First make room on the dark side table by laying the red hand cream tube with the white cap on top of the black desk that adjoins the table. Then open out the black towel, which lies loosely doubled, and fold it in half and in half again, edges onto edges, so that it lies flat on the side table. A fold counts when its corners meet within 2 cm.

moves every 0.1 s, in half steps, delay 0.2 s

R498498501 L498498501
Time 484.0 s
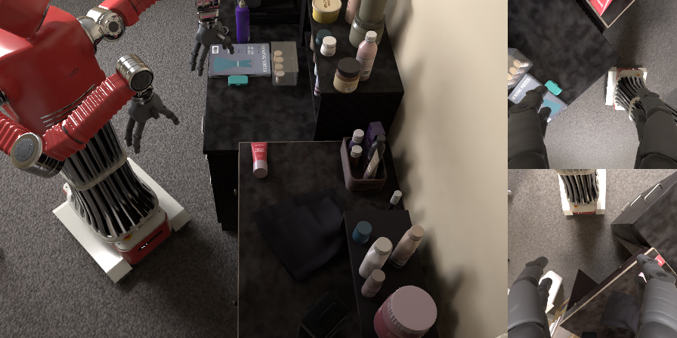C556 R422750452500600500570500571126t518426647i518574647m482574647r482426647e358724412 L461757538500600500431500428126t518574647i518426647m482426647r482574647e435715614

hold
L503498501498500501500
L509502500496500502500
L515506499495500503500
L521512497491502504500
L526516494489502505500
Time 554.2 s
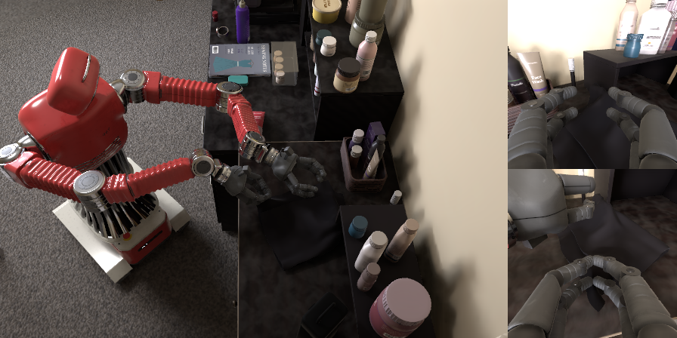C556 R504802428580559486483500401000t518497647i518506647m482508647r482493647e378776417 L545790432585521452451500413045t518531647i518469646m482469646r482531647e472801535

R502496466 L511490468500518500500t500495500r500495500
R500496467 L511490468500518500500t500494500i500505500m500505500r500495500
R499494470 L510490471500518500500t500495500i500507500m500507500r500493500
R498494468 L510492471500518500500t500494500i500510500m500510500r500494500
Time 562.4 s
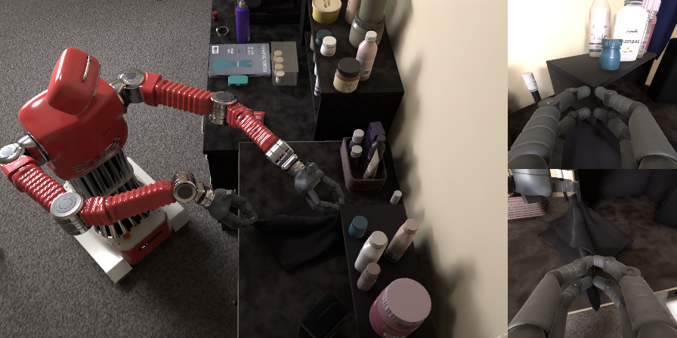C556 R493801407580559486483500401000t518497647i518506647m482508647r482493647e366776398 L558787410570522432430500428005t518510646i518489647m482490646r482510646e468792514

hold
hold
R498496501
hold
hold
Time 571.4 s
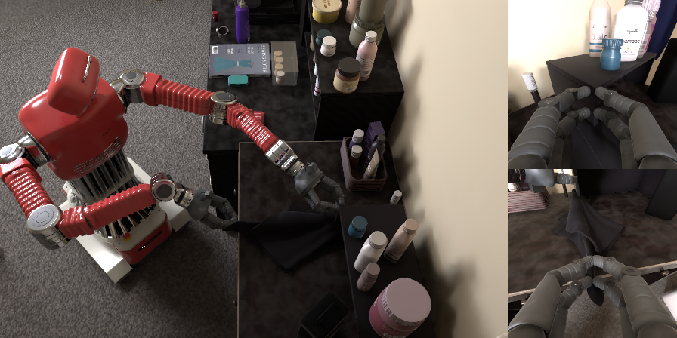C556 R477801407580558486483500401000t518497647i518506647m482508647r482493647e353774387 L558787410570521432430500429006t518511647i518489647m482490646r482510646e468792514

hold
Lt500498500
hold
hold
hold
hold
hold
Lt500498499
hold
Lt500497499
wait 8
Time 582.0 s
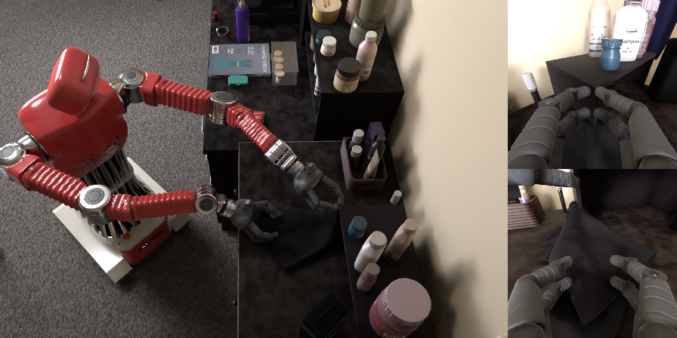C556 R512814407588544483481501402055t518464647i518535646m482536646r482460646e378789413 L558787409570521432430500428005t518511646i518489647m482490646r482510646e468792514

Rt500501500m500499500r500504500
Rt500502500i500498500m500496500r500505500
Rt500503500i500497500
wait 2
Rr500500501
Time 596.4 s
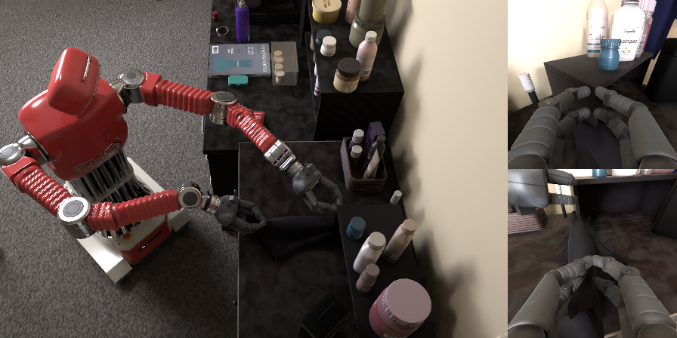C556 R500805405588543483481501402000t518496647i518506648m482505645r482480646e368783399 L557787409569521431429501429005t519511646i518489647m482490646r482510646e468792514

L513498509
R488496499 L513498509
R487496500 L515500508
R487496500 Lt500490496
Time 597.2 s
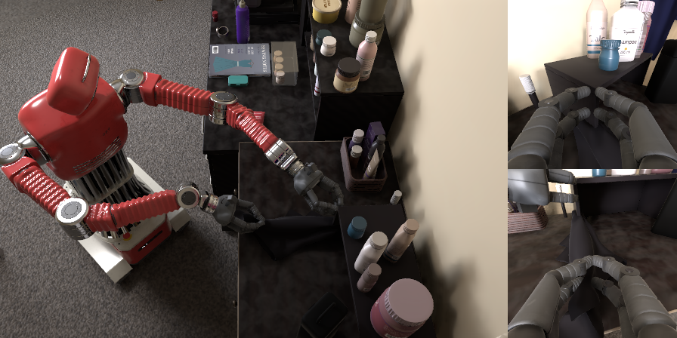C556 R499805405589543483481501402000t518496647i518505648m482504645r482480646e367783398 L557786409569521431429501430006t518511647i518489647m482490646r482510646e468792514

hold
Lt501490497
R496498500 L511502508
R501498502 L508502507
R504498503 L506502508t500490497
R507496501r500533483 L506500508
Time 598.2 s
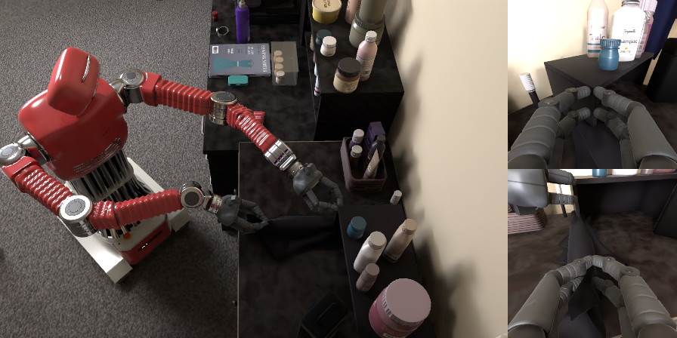C556 R502805405588544483481501402000t518496647i518505648m482504645r482480646e369783401 L557787409569521431429501429003t519509647i518489647m482490646r482510646e468793514

R516504510 Lt500495497
R518504509 L502496504t499496497
R515506517 Lt499497498
R510510522 Lt500498499
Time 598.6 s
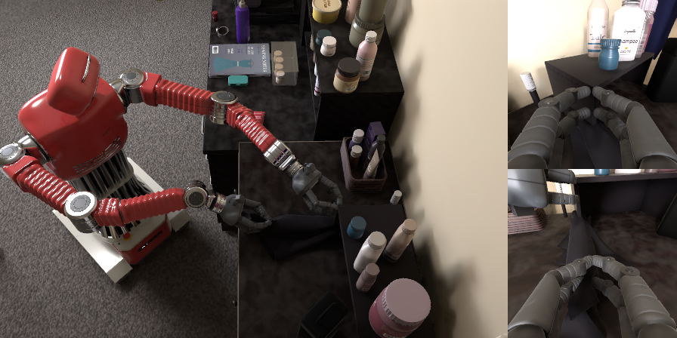C556 R505806406588544483480501402000t518496647i518506648m482504645r482481646e372784404 L556787409570521432430501429001t519507646i518489647m482490646r482510646e469793515

R508512525 Lt500499499
R508512527
R508512527 Lt500499500
R507510523 Lt501500500
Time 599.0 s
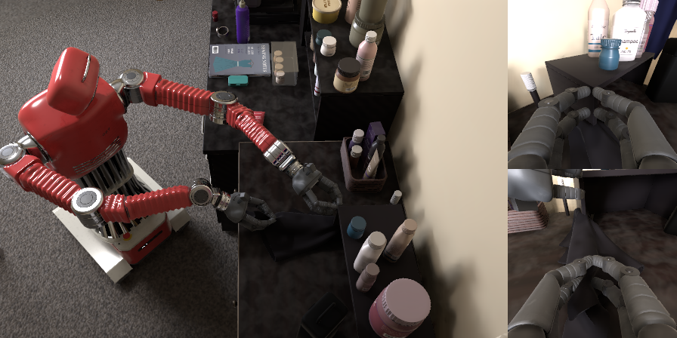C556 R508809410588544483481500402000t518496647i518506648m482504644r482481646e375785408 L557787409570522432430501429002t518507645i518489647m482490646r482510646e469793515

R502504514t500516489i500473482m500481488r500526488
Rt500500497i500494494m500499498r500513496 Lt500501500
Rt500489500i500509499m500511502r500504501
Rt500489501i500512500m500512502r500503501 Lt500501501
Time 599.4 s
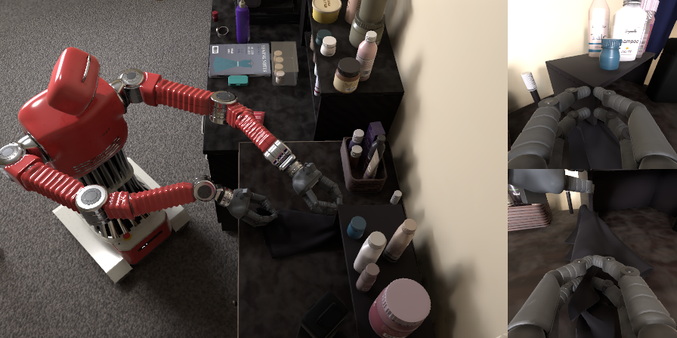C556 R510811414588544483481500402000t518496647i518506648m482504644r482481646e377787411 L557787409570522432430500428003t519509646i518489647m482490646r482510646e469793515

Rm500511502r500503500
Rm500507501
Rm500505500r500503499
Rt500498500m500503500 Lt500501501
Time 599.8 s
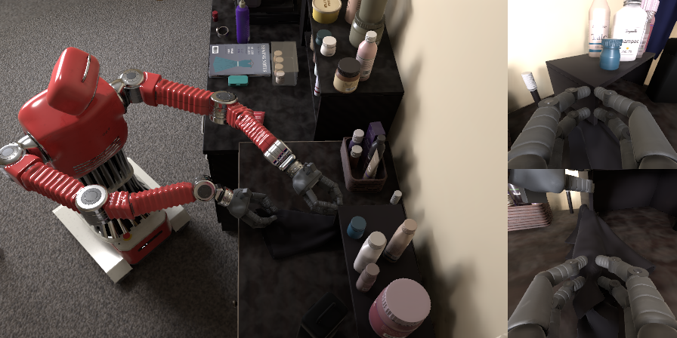C556 R510811415588544483481500402013t518485647i518514647m482516647r482481647e377787411 L557787409570521432430500428004t518510646i518489647m482490646r482510646e469793515

Rt500495500i500504500m500503500r500498499
Rt500492500i500508500m500504500r500493499
Rt500492500i500508500m500504500r500490500
Ri500506500r500491500
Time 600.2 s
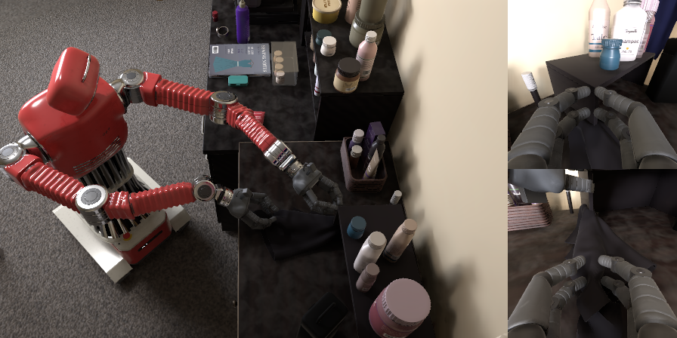C556 R510811415588544483481500402019t518482647i518517647m482521647r482483647e377787411 L557787409570521432430500428005t519510647i518489647m482490646r482510646e469793515

Rr500496500
hold
Rt500497500i500504500m500504500r500498500
Rt500493500i500507500m500507500r500494501
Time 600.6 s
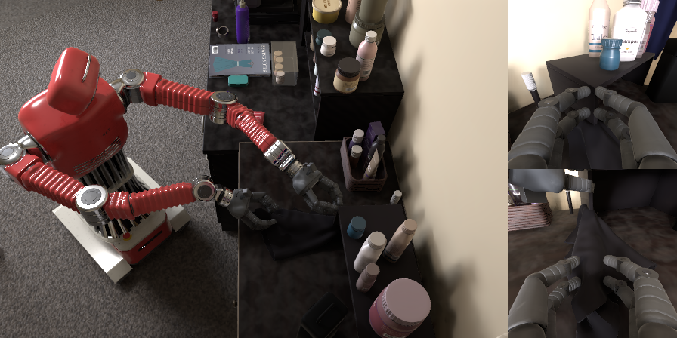C556 R510811414588544483481500402035t518474647i518525647m482525647r482473646e377787411 L557787409570521432430500428006t519511647i518489647m482490646r482510646e469793515

Rt500492500i500509500m500509500r500492501 Lt500500499
Rr500494500
hold
Ri500501500
hold
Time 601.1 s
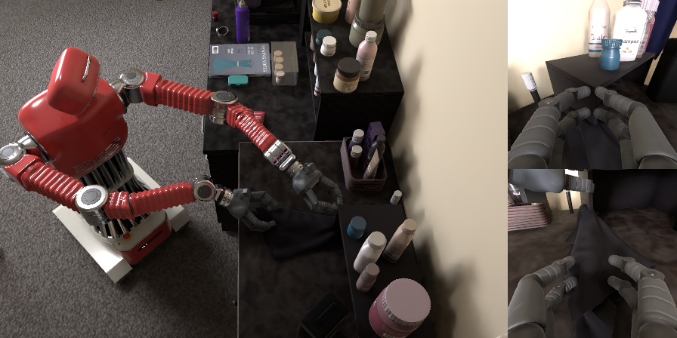C556 R510811414588544483481500402050t518467647i518533647m482533647r482467647e377787411 L557787409570521432430500428006t519511646i518489647m482490646r482510646e469793515

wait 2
R496478500t500498500i500502500m500502500r500498500
R492458497t500499500i500501500m500501500r500499500
R489450496t500497500i500503500m500503500r500497500 Lt499499501
R488454494499500498500t500499500i500501500m500501500r500499500
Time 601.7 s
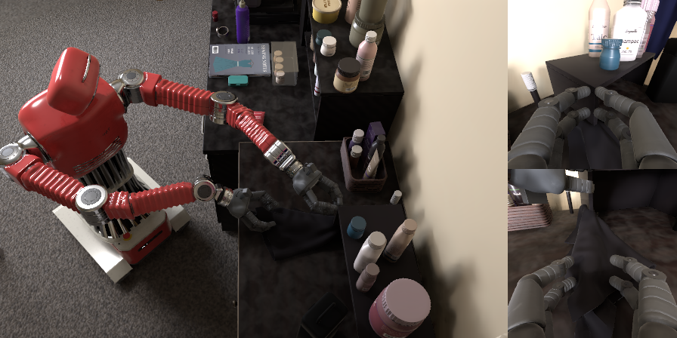C556 R509810414588544483481500402052t518466647i518534647m482535647r482466647e376786411 L557787409570522432430500428006t519511646i518489647m482490646r482510646e469793514

R485466478498500492500t500496500i500505500m500504500r500495500
R482478458498500486500t500499500i500501500m500501500r500499500
R478488449496500482500t500496500i500504500m500504500r500496500
R477490451496500482500t500499500i500501500m500501500r500499500 Lt501500499
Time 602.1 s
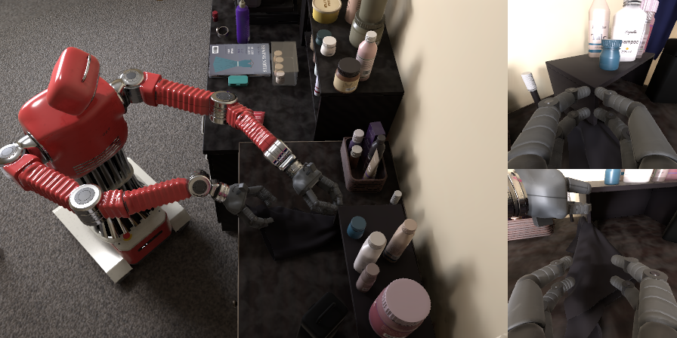C556 R507800412589542482480500402057t518463647i518537647m482537647r482463647e374782407 L557787409570521432430500429005t518511647i518489647m482490646r482510646e469792514

R477490451496500482500t500495500i500505500m500505500r500496500
R478490449498500481500t500499500i500501500m500502500r500499500
R475488448498500481500t500496500i500504500m500505500r500495500
R476488449496500482500t500499500i500502500m500502500r500498500 Lt500499500
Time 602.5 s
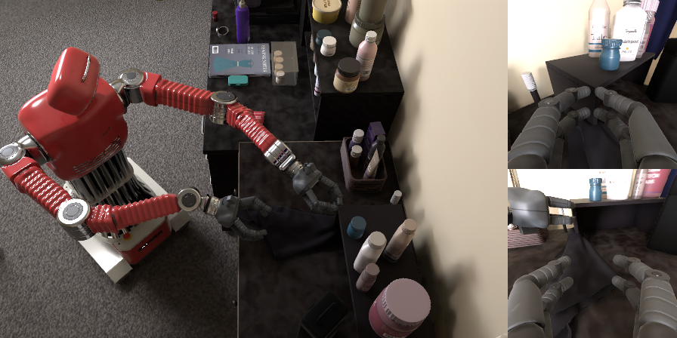C556 R502798400594529481480500402063t518460647i518539647m482539647r482461647e366785397 L557787409570522432430500428006t518511647i518489647m482490646r482510646e469793515

R481494451496500482500t500495500i500505500m500505500r500495500
R488500452497500484500t500498500i500502500m500501500r500498500
R491504453497500484500t500496500i500505500m500504500r500495500
R492504455497500484500t500498500i500502500m500502500r500498500e490574498 Lt500499500
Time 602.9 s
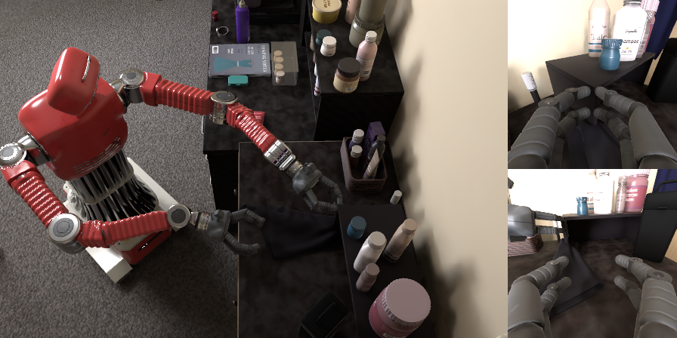C556 R498796389597515481480501402070t518457647i518543647m482543647r482457647e360793389 L557787409570522432430500428006t519511647i518489647m482490646r482510646e469793514

R492506455497500484500t500495500i500505500m500505500r500495500e495598513
R492508451496500482500t500498500i500502500m500502500r500498500e499592521
R492504451496500482500t500496500i500505500m500505500r500495500
R492506451496500482500t500499500i500502500m500502500r500498500
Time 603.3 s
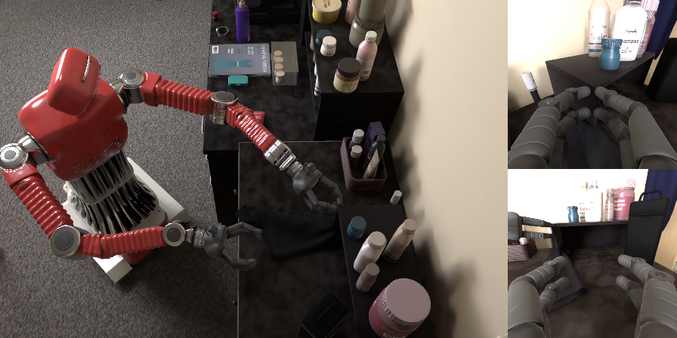C556 R496798379598504481481501402077t518453647i518547647m482547647r482453647e357808389 L557787409570522432430500428006t518511647i518489647m482490646r482510646e469793515

R491504453497500484500t500495500i500505500m500505500r500495500
R489506459497502484500t500493500i500507500m500507500r500493500 Lt500499499
R492500475t500490500i500510500m500510500r500490500
R497502493t500488500i500511500m500511500r500489500
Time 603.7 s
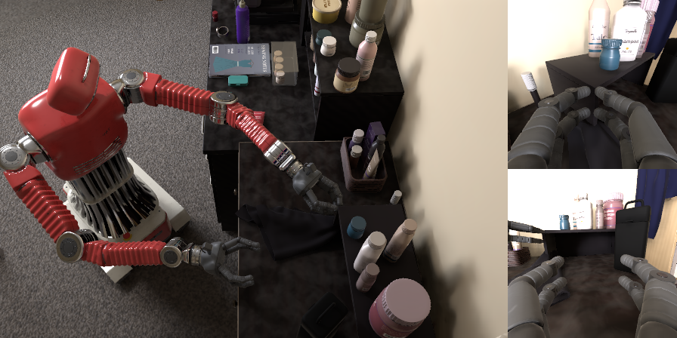C556 R495799368598491481481500402084t518450647i518550647m482550647r482450647e357817392 L557787409570521432430500428006t518511647i518489647m482490646r482510646e469793515

R498494501t500489500i500512500m500512500r500488500
Rt500492499m500508499
hold
hold
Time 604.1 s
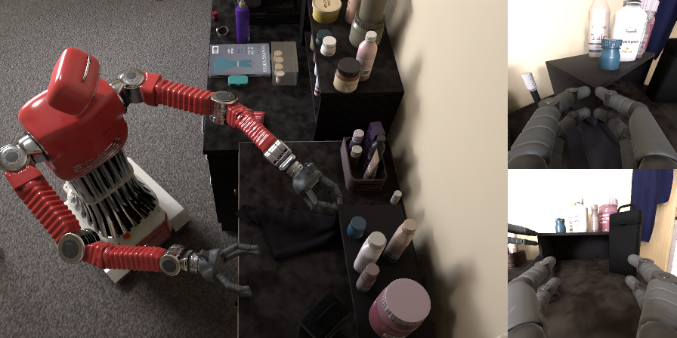C556 R494800364597487481480500402111t518436647i518563647m482563647r482437647e357820393 L557787409570521432430500428006t518511646i518489647m482490646r482510646e469793514

Rm500501500 Lt500499500
Rt500507500i500499500m500498500r500502500
Rt500511500i500495499m500494500r500505499
Rt500512500i500492499m500490500r500508499
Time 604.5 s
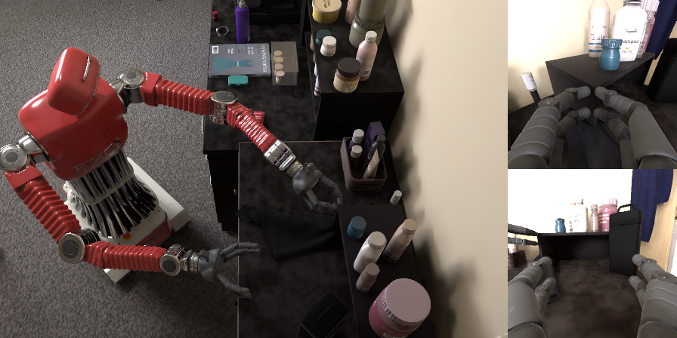C556 R494800364597487480480500402119t518432646i518568647m482567646r482432647e357820393 L557787409570521432430500428005t518511646i518489647m482490646r482510646e469793514

Rt500508500i500490500m500489500r500510500
Rt500505500i500490500m500489500r500511500
Rt500504500i500489500m500489500r500511500 Lt500499500
Rt500504500i500488500m500488500r500512500
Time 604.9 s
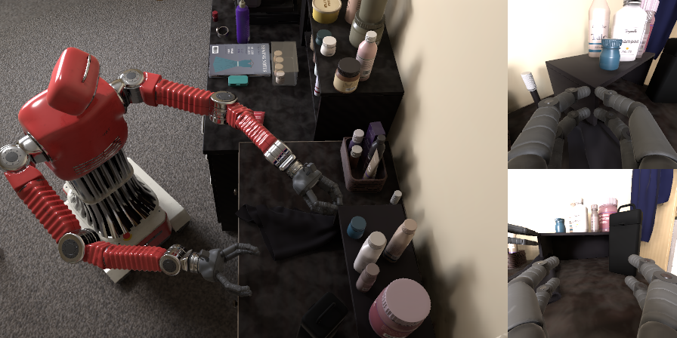C556 R494800364597487480480500402099t518444646i518560646m482558646r482440646e357820393 L557787409570521432430500428005t518510646i518489647m482490646r482510646e469793514

Rt500505500i500488500m500488500r500511500
Rt500506500i500488500m500488500r500512500
Rt500507500i500488500m500488500r500512500
Rt500508500i500488500m500488500r500512500
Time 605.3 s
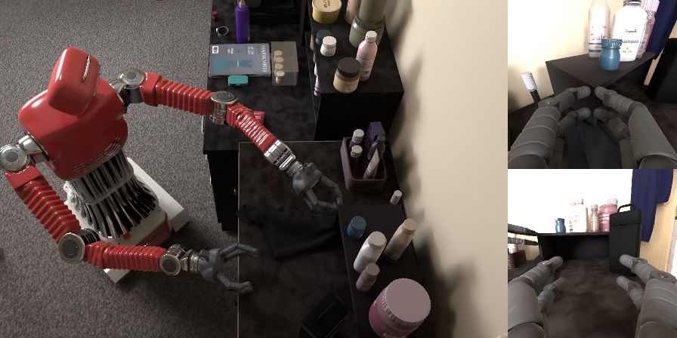C556 R494800364597487481480500402081t518450646i518547647m482545646r482453646e357820393 L557787409570521432430500428005t518510647i518489647m482490646r482510646e469793515

Rt500508500i500488500m500488500r500512500
Rt500509500i500488500m500488500r500512500
Rt500510500i500488500m500488500r500512500
Rt500511500i500488500m500488500r500512500
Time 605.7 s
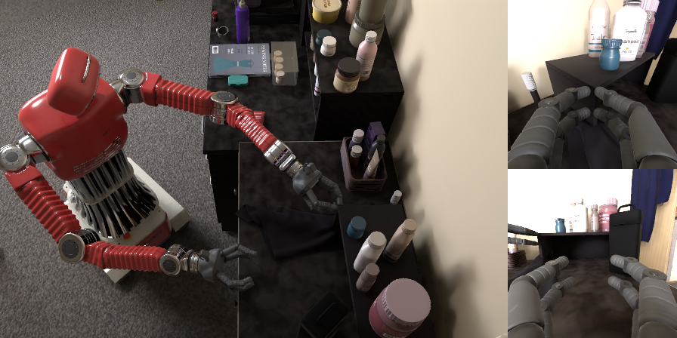C556 R494800364597487481480500402058t518459646i518533647m482531647r482467646e357820393 L557787409570521432430500428005t518510647i518489647m482490646r482510646e469793515

Rt500511500i500488500m500495500r500511500
Rt500511500i500495500m500495500r500505500
Rt500511500i500495500m500496500r500505500
Rt500511500
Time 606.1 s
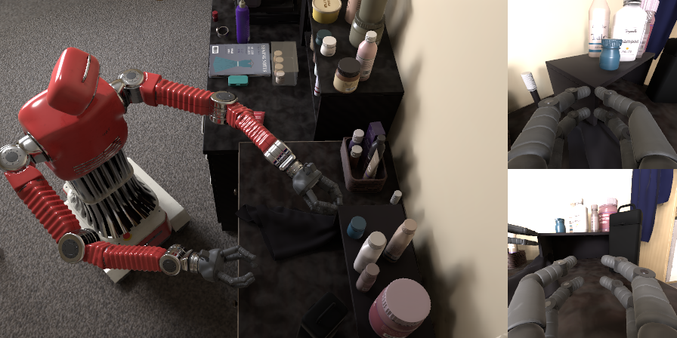C556 R494800364597487481480500402032t518471646i518520647m482518647r482481647e357820393 L557787409570521432430500428005t518510647i518489647m482490646r482510646e469793515

Rt500505498i500488496m500490496r500511496
Rt500500501i500499500m500499500r500501500
Rt500501500
Rt500505499i500496499m500495499r500504499
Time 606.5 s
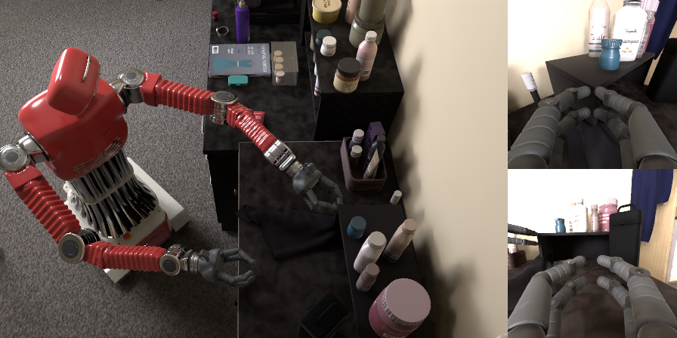C556 R494800364597487481480500402014t518484646i518514646m482514646r482486646e357820393 L557787409570521432430500428005t518510647i518489647m482490646r482510646e469793515

Rt500513495i500484493m500484493r500516493 Lt500500499
Rt500499500i500501500m500501500r500499500 Lt500500499
Rt500497502i500507502m500507502r500493502 Lt500499500
Rr500492503 Lt500499500
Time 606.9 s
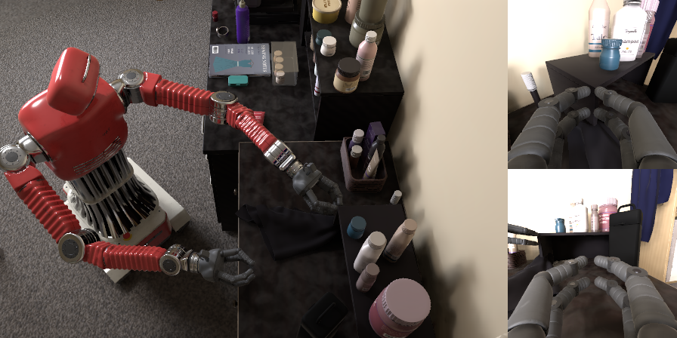C556 R494800364597487481480500402003t518488645i518508644m482507644r482492644e357820393 L557787409570521432430500428005t518510647i518489647m482490646r482510646e469793515

Rm500505502
Ri500502501
L499494503
R498494501
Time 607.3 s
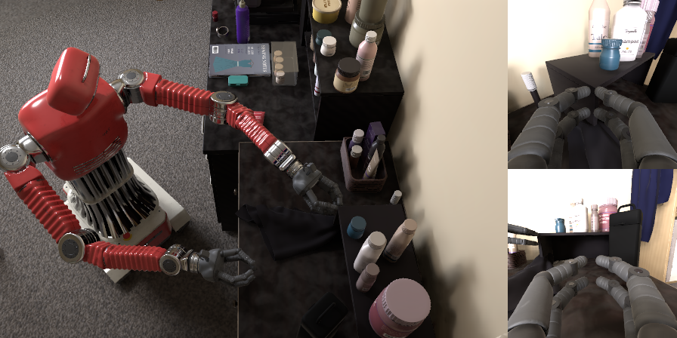C556 R494800364597487481480500402012t518485647i518514646m482514646r482486646e357820393 L557787409570521432430500428005t518511646i518489647m482490646r482510646e469793514

R499492503e500508496 L499492503e503506501
Re502516490 Le506512499
R498496501e501520488 Le509516500
R497490499499500498500e501520484 Le509516500
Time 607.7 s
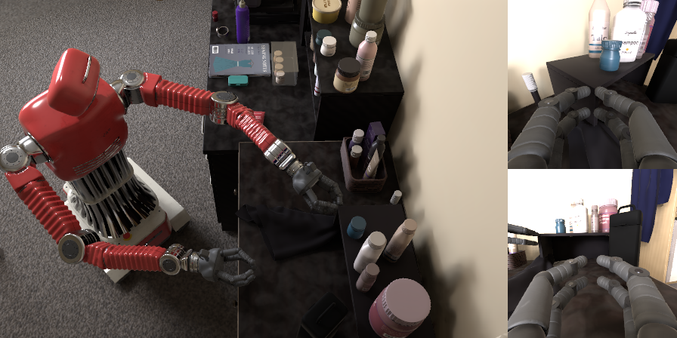C556 R494800365597487481480500402013t518485647i518515647m482515647r482486646e357820393 L557787410570521432430500428005t518511646i518489647m482490646r482510646e469793515

Re502524481 L499492503t500500501e511520499
Re504526480 L498494501e513524498
Re504528480 Le513524498
Re506526480 Le512524497
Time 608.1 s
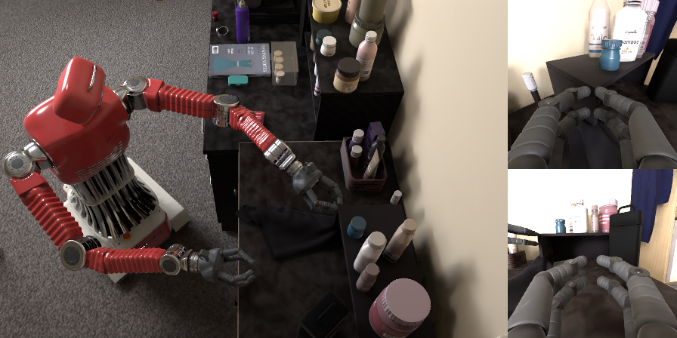C556 R494799364597486481480500402013t518485647i518515647m482515647r482486646e358825389 L557787409570522432430500428005t518511647i518489647m482490646r482510646e471797515

Re506526480 Le511526495
Re507526481 Le511524495
Re507526481 L499496503t500500499e511524495
R499496503e508524483 Le511524495
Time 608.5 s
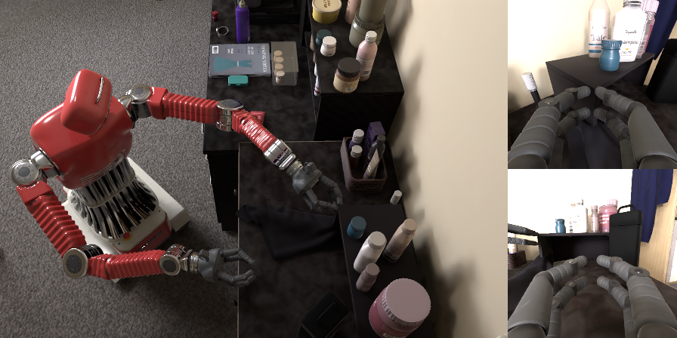C556 R494799364597486481480500402013t518485647i518515647m482515647r482486646e359831385 L557787409570522432430500428006t518511647i518489647m482490646r482510646e474802514

R499498503e507520486 L500496500t500499499e508522494
R499498503e506516488 L500496500e506516495
Re505514491 L498498501e505514496
R500500500
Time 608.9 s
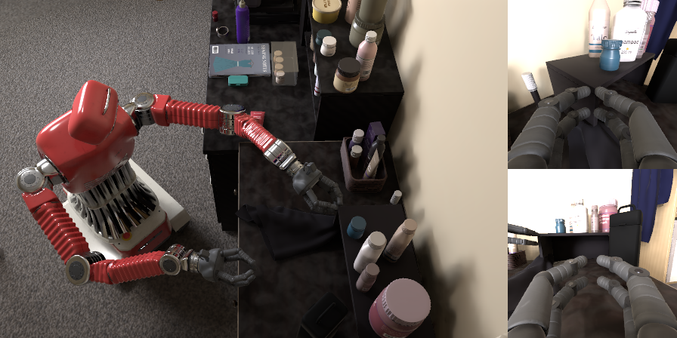C556 R494799364597486481480500402013t518485647i518515647m482515647r482486646e360836381 L557787409570521432430500428006t518511646i518489647m482490646r482510646e476807513

Re501506497 L500500500e501508497
L499496503
hold
hold
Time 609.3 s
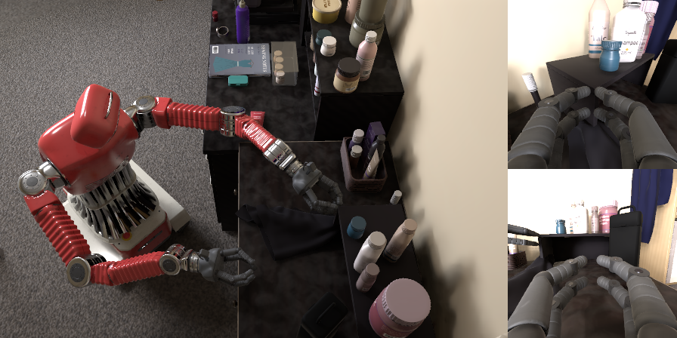C556 R494799364597486481481500402013t518485647i518515647m482515647r482486646e361838379 L557787410570521432430500428005t518510646i518489647m482490646r482510646e477809513

hold
hold
R513502518502502510500t500497500i500503500m500503500r500496500
R526502536504502518500t500498500i500502500m500502500r500498500
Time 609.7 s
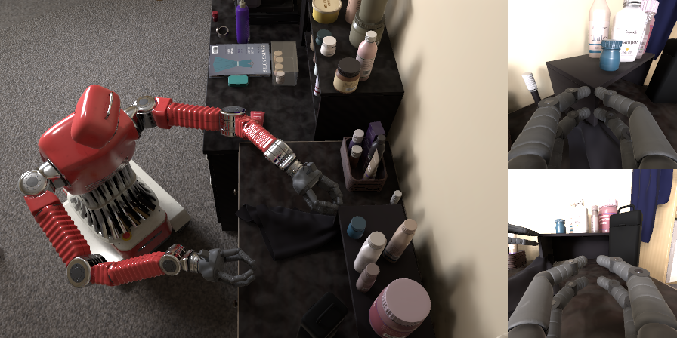C556 R494800364597486481480500402013t518485647i518515647m482515647r482486646e361838379 L557787410570521432430500428005t518510646i518489647m482490646r482510646e477809513

R529502544505502520500t500495500i500505500m500505500r500495500
R529506542505504520500t500499500i500502500m500501500r500499500
R530506539505504520500t500496500i500504500m500504500r500496500
R530502541505504520500t500499500i500502500m500502500r500498500 Lt500500501
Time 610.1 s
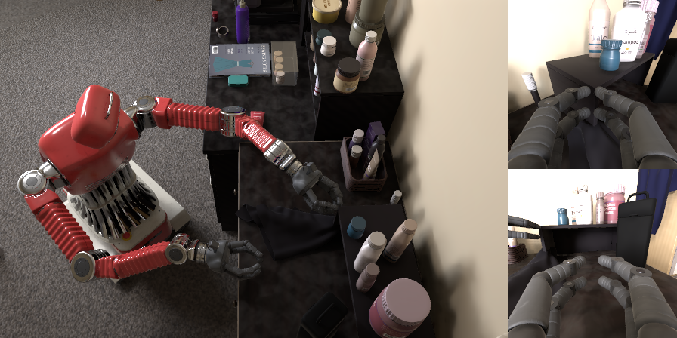C556 R499801371598499479479501402020t518482647i518518647m482518647r482483646e365834382 L557787409570521432430500428005t518510646i518489647m482490646r482510646e477809513

R530504541505504520500t500496500i500505500m500505500r500495500
R531506538505502520500t500499500i500501500m500501500r500498500
R528506531504502518500t500496500i500504500m500504500r500496500 L500498500
R522508523502504514500t500499500i500501500m500501500r500499500 Lt500500499
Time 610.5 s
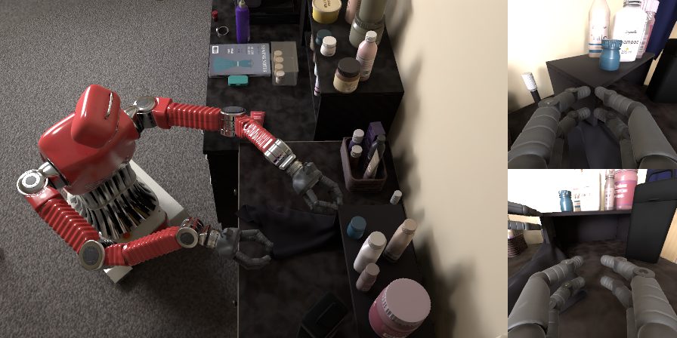C556 R506803380596514476476501403026t518479647i518521647m482521647r482479646e373826388 L557787410570521432430500428005t518511647i518489647m482490646r482510646e477810513

R520510519503504512500t500495500i500505500m500505500r500496500
R522510518503502512500t500499500i500501500m500501500r500499500
R523510520503502512500t500496500i500504500m500504500r500495500
R520508519503504512500t500494500i500506500m500506500r500493500
